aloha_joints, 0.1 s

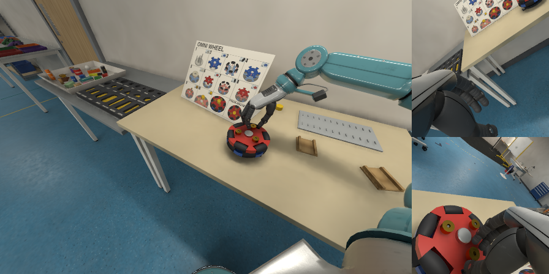R joints 134 77 -118 101 127 -66 -54, 479 -339 96, 1 3 -100, 34 94 3, 27, tips 15 26 124, 24 68 125, 6 68 126. L joints -8 75 61 131 105 -91 1, 363 361 173, 0 0 -100, -82 58 0, 31, tips 15 -24 125, 24 -70 126, 6 -70 125. Torso joints 198. Base. Head -23 44. Camera 192 -31 404, 66 -27 -70, -38 -92 0
[-0.143, 1.317, 1.058, 2.286, 1.841, -1.583, 0.015, 0.33, 0.015, -0.024, 0.125, 0.024, -0.070, 0.126, 0.006, -0.070, 0.125, 2.340, 1.343, -2.061, 1.769, 2.221, -1.148, -0.941, 0.28, 0.015, 0.026, 0.124, 0.024, 0.068, 0.125, 0.006, 0.068, 0.126, 0.198, 0.000, 0.000, 0.000, -0.394, 0.773]

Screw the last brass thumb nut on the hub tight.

[-0.143, 1.316, 1.059, 2.286, 1.841, -1.583, 0.015, 0.33, 0.015, -0.024, 0.125, 0.024, -0.070, 0.126, 0.006, -0.069, 0.125, 2.217, 1.173, -1.990, 1.539, 2.397, -1.422, -1.430, 0.28, 0.015, 0.026, 0.124, 0.024, 0.068, 0.125, 0.006, 0.068, 0.126, 0.198, 0.000, 0.000, 0.000, -0.391, 0.773]
